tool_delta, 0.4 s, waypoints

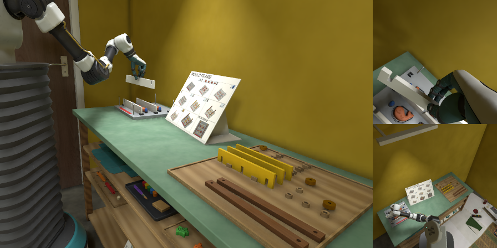R -285 140 1485, 0 100 -1, 70 1 71, 2, tips 15 38 124, 24 55 125, 7 56 125, -10 43 56, -20 38 56. Base. Camera 1126, 1 27 96, 100 -5 0

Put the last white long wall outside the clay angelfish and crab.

R470593529499501518498t503524490i497488495m499487493r499499500l501500500 B500500500
